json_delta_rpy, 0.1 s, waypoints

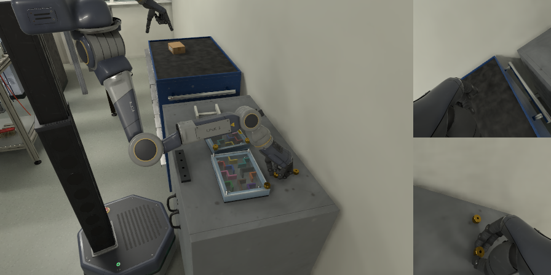R 509 -511 16, 0 0 -100, 74 -67 0, 12, tips 16 34 124, 23 62 125, 6 61 125, -10 40 61, -21 40 54. L 402 291 302, 0 0 -100, -99 12 0, 71, tips 15 12 123, 15 -104 124, 6 -44 74, -10 -41 66, -21 -39 60. Base. Camera 17 -979 643, 36 72 -60, 90 -44 0

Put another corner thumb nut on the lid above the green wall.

{"right": {"position": {"x": 0.6, "y": 0.3, "z": 0.5}, "rotation": {"roll": 0.1, "pitch": -0.1, "yaw": -0.2}, "grip": 0.00, "thumb": {"thumb_x": 0.5, "thumb_y": 9.6, "thumb_z": -2.8}, "index": {"index_x": -0.6, "index_y": -4.4, "index_z": -1.8}, "middle": {"middle_x": -0.1, "middle_y": -4.9, "middle_z": -1.9}, "ring": {"ring_x": 0.0, "ring_y": 0.5, "ring_z": -2.6}, "little": {"little_x": 0.0, "little_y": -0.1, "little_z": -2.0}}, "left": {"position": {"x": 0.3, "y": -0.7, "z": 0.1}, "thumb": {"thumb_x": -0.1, "thumb_y": 0.2, "thumb_z": 0.5}, "index": {"index_x": -0.1, "index_y": -1.7, "index_z": 0.1}, "middle": {"middle_x": 0.0, "middle_y": -0.1, "middle_z": 0.4}, "ring": {"ring_x": 0.0, "ring_y": -0.1, "ring_z": 0.0}, "little": {"little_x": -0.3, "little_y": 0.0, "little_z": -0.2}}, "base": {"forward": 0.3, "left": 0.1, "turn_left": 0.0}}
